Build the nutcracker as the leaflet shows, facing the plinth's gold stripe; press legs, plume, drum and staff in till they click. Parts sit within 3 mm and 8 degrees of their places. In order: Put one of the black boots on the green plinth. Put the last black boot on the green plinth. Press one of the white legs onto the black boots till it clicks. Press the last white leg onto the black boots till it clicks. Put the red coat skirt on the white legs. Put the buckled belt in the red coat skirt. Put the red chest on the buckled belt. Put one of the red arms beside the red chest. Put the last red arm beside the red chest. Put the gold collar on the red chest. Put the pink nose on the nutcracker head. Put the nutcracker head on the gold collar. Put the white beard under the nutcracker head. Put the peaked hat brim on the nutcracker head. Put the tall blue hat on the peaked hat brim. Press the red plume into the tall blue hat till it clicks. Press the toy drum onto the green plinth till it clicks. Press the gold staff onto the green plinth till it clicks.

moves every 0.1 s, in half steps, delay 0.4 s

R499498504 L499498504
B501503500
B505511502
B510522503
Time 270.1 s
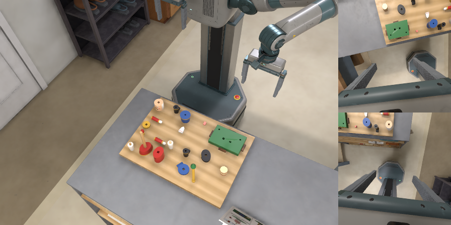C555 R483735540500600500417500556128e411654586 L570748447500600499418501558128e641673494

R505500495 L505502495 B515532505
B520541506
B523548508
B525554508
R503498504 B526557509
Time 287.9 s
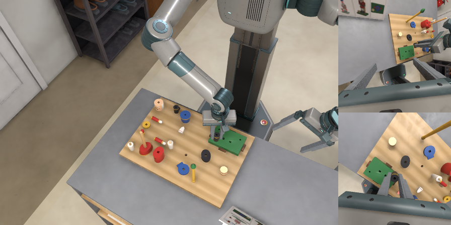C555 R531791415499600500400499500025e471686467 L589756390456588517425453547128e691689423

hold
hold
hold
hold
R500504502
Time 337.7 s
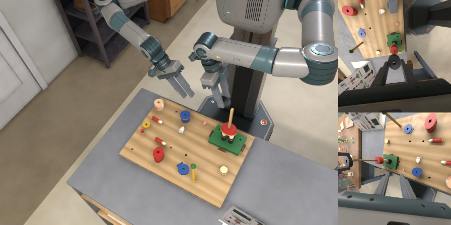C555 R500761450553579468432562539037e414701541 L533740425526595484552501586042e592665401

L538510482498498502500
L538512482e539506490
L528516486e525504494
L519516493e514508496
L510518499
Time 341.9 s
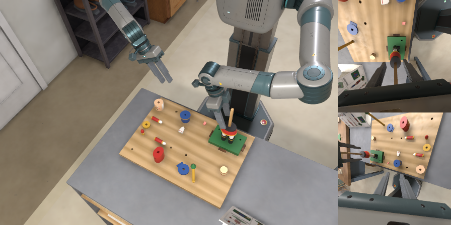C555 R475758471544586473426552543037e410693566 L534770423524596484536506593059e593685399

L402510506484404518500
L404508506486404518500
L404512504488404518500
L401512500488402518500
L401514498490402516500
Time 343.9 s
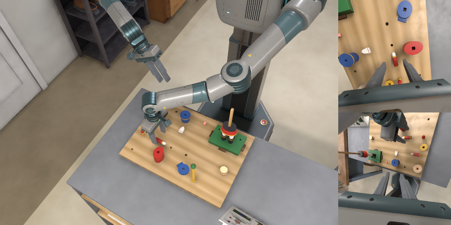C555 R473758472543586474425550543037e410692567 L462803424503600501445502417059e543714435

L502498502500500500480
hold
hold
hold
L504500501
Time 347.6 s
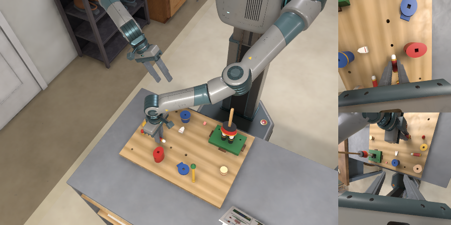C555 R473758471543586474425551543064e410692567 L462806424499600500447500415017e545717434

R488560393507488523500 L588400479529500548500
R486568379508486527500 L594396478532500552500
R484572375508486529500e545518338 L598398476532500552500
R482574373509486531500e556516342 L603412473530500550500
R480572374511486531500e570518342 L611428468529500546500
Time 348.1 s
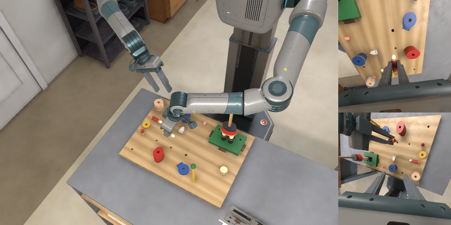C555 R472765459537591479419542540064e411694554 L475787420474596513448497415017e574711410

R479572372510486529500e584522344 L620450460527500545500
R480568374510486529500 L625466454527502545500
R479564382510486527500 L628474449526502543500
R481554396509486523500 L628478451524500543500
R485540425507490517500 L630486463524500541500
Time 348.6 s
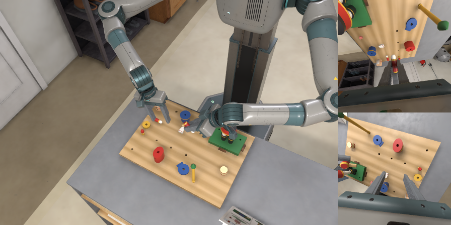C555 R467783430518598490408521533064e421699518 L498767414440573532449497414017e620717401

R491526453502494514500 L630498479524500541500
R493512479 L632514503524502539500
L630526521524502537500
L624530533521502533500
R499498504500500500500 L610530531518500530500
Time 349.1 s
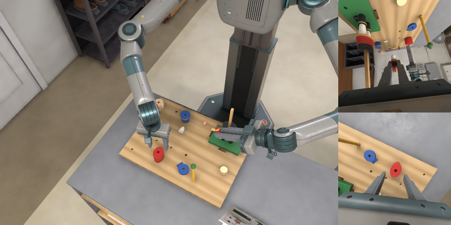C555 R464796406503600500403503524064e443704489 L528763403421543544450497414017e655728412

L580522523515502522500e532540552
L553514515510502515500
L523506509
hold
R498498502
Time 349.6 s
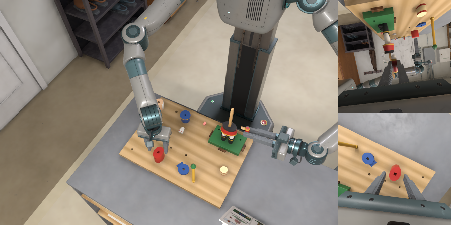C555 R463797404500600500403500523064e447705486 L555769408414514549450498413017e675737429

hold
hold
hold
L500498502
R497498505 L498498502
L495500505
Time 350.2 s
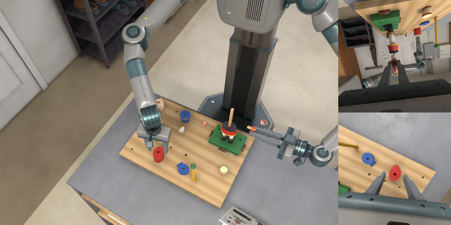C555 R463797404500600500403500523064e447705485 L560770409414509551449498414017e677741433

R497498505
L497498505
R499498504
hold
hold
R501498504500506500500
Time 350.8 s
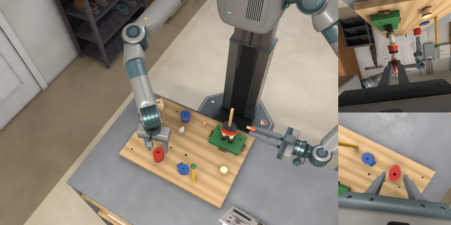C555 R463797404500600500403500523064e447705485 L559770409414509550449498414017e677741433

R501498504500516500500
R500498502500528500500
R500498502500536500500
R498498502500534500500
R498498502500526500500
hold
R501498504500506500500
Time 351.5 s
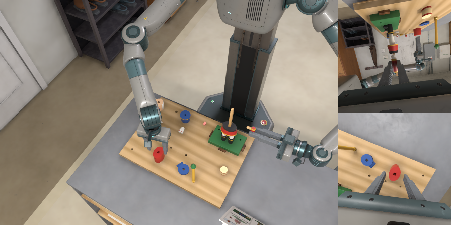C555 R463797404500600500405500532064e447705486 L559770409414509550449498414017e677741433

R501498504
hold
hold
R500508502
R500520502
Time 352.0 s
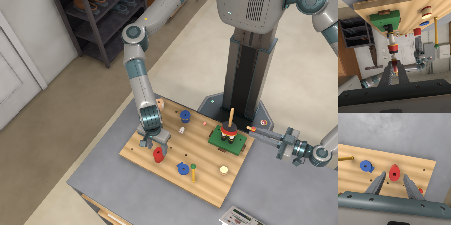C555 R463797404500600500412500548064e447706485 L559770409414509550449498414017e677741433

R500534502
R500540502498502498500
R501540504
R501536504
R501528504
R499520504
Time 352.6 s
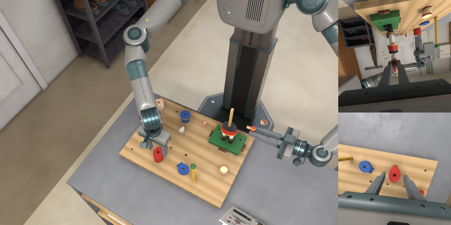C555 R463801404500600500413500548064e449708485 L559770409414509550449498414017e677741433

hold
hold
hold
R501498504500500500460
R501498504500500500460
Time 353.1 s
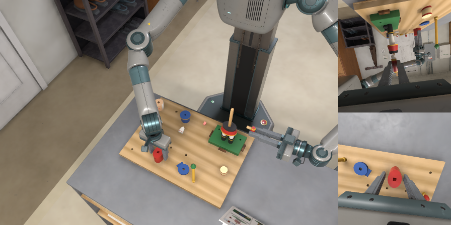C555 R463809404501600500413501549064e451712485 L559770409414509550449498414017e677741433

R500498502500500500460
R500498502500500500490
R500498502500500500490
R501498504500500500490
hold
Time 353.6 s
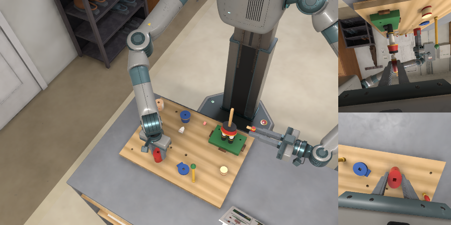C555 R463809404501600500413501549042e451713485 L559770409414509550449498414017e677741433

R499492504
R499484504
R505468505500504500500
R514450510500510500500
R531428520500522500500
R547412532500534500500
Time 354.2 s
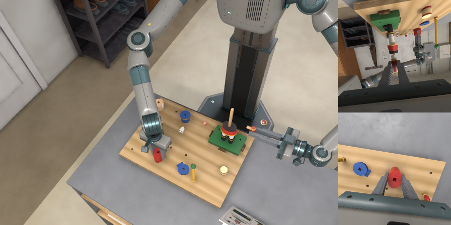C555 R463809404501600500413501549042e451713485 L559770409414509550449498414017e677741433

R563400541500548498500
R574396550500558498500
R580394553500566498500
R586392552500570498500
R586392550501576496500e495444497
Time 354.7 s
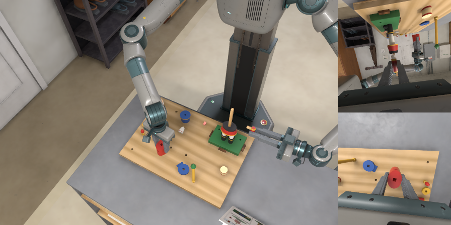C555 R469795407500600499422501563042e445705487 L559770409414509551449498414017e677741433

R588394548501578496500e506442487
R588394548502580498500
R590396548502578498500
R593402541502574498500
R598410532502568498500
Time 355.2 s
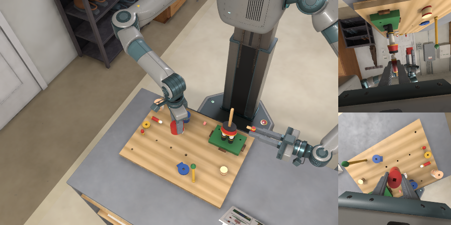C555 R487771418500600498466502594042e439692490 L559770409414509551449498414017e677741433

R608424517502556498500
R615434501502546500500
R616446491502536500500
R607454488502528500500
R582466492500520500500e565474460
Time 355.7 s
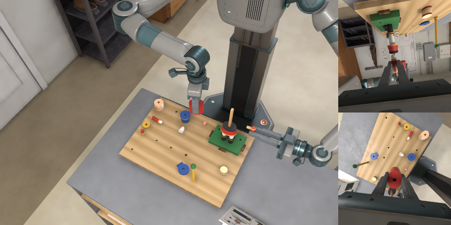C555 R508749426500600498524502597042e443679486 L559770409414509551449498414017e677741433

R552476496500512498500e543482476
R524486501500506498500
R508492503
hold
hold
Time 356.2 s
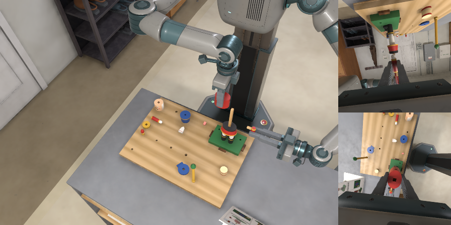C555 R531738424499600500547501588042e460671473 L560770409414509551449498414017e677741433

hold
R506500499498500500500
R512504496
R523508489
R530510484498498500500
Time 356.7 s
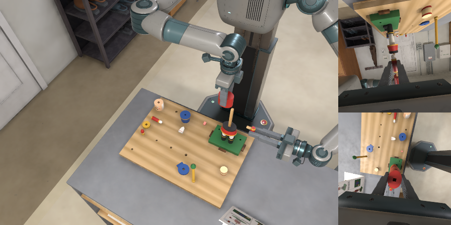C555 R533737424500600500548500588042e463670472 L559770409414509550449498414017e677741433

R530512484
R523514489498498500500
R512516496
R502518502
R499514504
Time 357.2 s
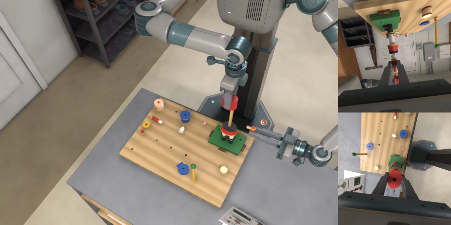C555 R538739421500600499548501588042e466671470 L559770409414509550449498414017e677741433

R498510502
R500504502
hold
hold
hold
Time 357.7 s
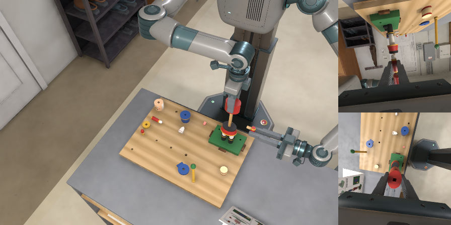C555 R540743420500600498547502588042e469673468 L559770409414509550449498414017e677741433

R499498504
R499500504
R499508504
R501520504
R501542504
R503562504
R501576504
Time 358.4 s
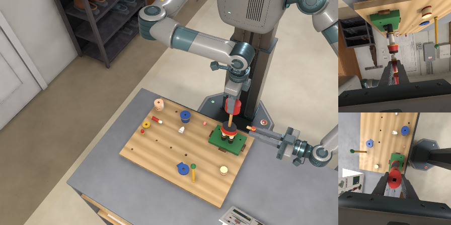C555 R540744420500600498547502588042e469674468 L559770409414509550449498414017e677741433

R501580504
R499580504
R499576504
R499564504
R500546502
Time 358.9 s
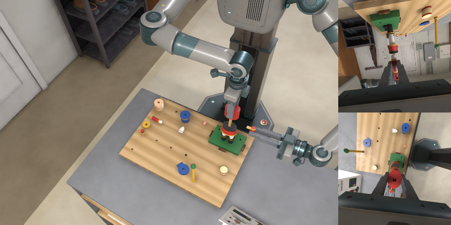C555 R540755420500600499547501588042e470680468 L559770409414509550449498414017e677741433

R500528502
R500514502
hold
hold
hold
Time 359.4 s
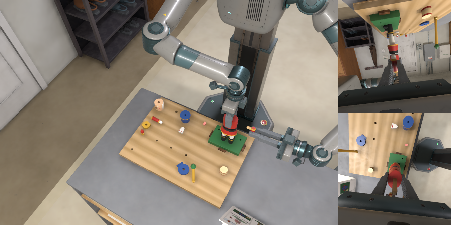C555 R540771420500600499547502588042e470690468 L559770409414509550449498414017e677741433

L493500505500498500500
L487502510
L478504517500496500500
L471504522500496500500
L471504522500496498500
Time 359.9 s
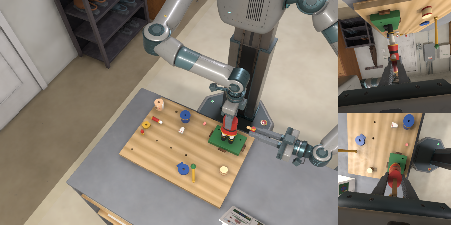C555 R540773420499600498547502588042e470692468 L559770409414509550449498414017e677741433

L479504519500496498500
L488502512
hold
hold
hold
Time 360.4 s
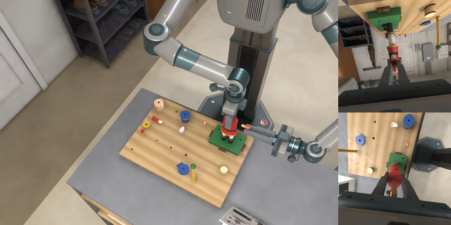C555 R540773420499600499547502588042e470692468 L554771412413509548452499412017e676743434

L495498505
L491496507498500500500
L485496510
L484496512
L482498515
L482498513
L482498513
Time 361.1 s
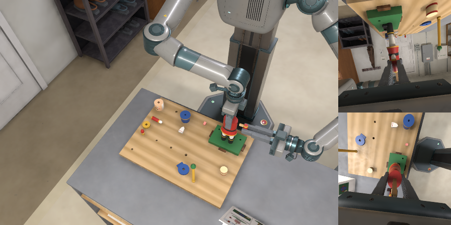C555 R540773420499600499547502588042e471692467 L552772414412509547452499412017e676744435

L481498511
L485498510
L489498508
hold
R501502504 L495498505
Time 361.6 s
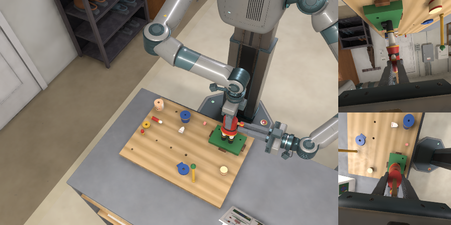C555 R540773420500600499547502588042e470692468 L549772416412510547452498412017e675745434

hold
hold
R500502502500500500515
hold
hold
hold
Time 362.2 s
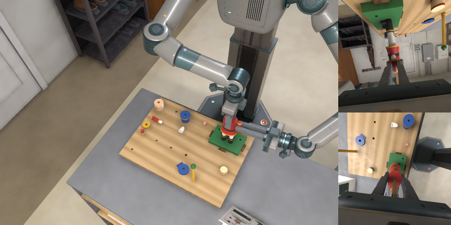C555 R540773420500600498547502588042e470692468 L547772417412509547452498412017e674746434

R499494504
R499488504
R499476504
R498462502
R493452507500504498500
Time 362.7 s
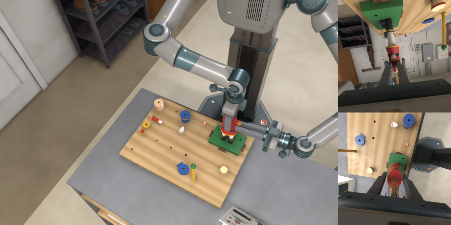C555 R540773420499600499547501588057e471692468 L546771417412509547452498412017e674746434

R484444512500514498500
R463444526497534496500
R441448537495556495500
R418460548495574493500
R405472556496588488500
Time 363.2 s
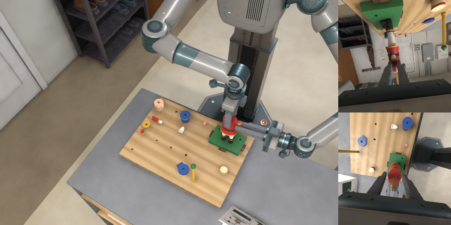C555 R540766420500600498549501587057e469688468 L546772417412509547452498412017e674746434

R399490557498594486500e397502582
R399508553500596486500
R400524547502596486500
R399538541504596483500
R397546539505596481500
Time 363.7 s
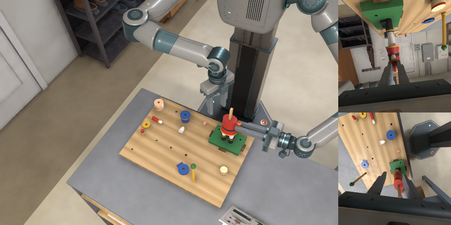C555 R523757429504600494586500551057e452683478 L546771417412509547452498412017e674746434

R397548539505596481500
R397548539507594481500e438540604
R399550539509594480500e446536603
R404558536509594478500
R414566535511594478500
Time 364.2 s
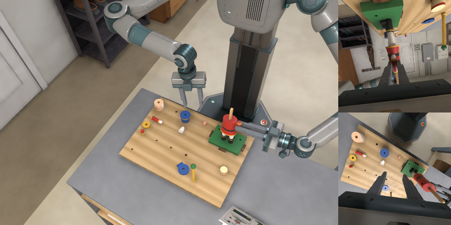C555 R500764440511599490596487477057e431690500 L546772417412509547452498412017e674746434

R421574530513594478500
R425580529517592477500
R427584529517592477500e489544566
R429582528519592475500e493540562
R433578528519590477500e496536555
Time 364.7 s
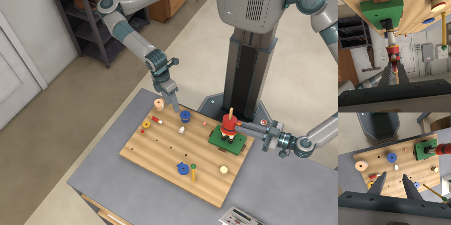C555 R478778448519597486551478417057e418700524 L546771417412509547452498412017e674746434

R437572527519584477500e499534547
R449558522516568482500
R462542516512548486500
R479524507507528493500
R491510505
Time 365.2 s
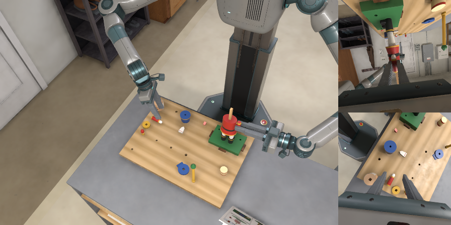C555 R463797454527595484478490403057e416710540 L546771417412509547452498412017e674746434

R498502502500504500500
R500498502
hold
hold
hold
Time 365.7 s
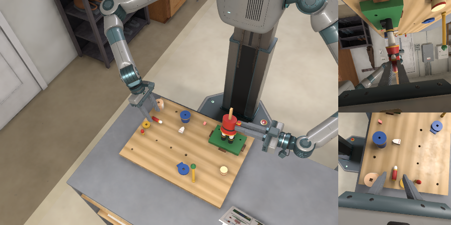C555 R456804456530594483450500414057e416714546 L546771417412509547452498412017e674746434

hold
R502498502
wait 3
R504508497500500500482
R509520495
R513532494
R514538496
R512532496
R508524499
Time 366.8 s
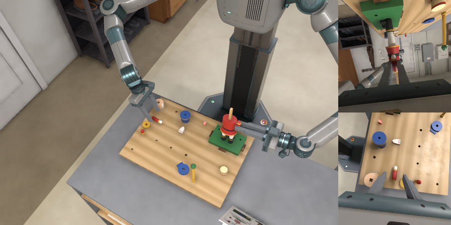C555 R456804456530594482450500414052e416714546 L546771417412509547452498412017e674746434

hold
hold
hold
R500498502500500500461
hold
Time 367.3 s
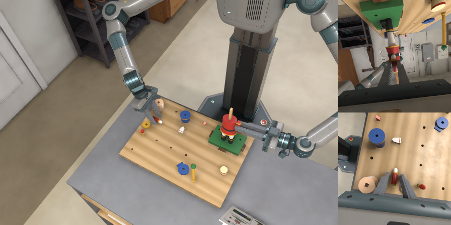C555 R459812455530594483450500414039e418719543 L546771417412509547452498412017e674746434

hold
hold
hold
hold
hold
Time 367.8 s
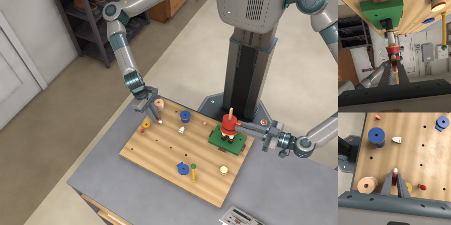C555 R459813455530594483450500414017e418719543 L546771417412509547452498412017e674746434

R500494502
R500486502
R500470502
R502456502498498500500
R510446499494488501500
R521444495490474499500
R538452486480454499500
R556462482469436498500
R568468480459422498500e503504492
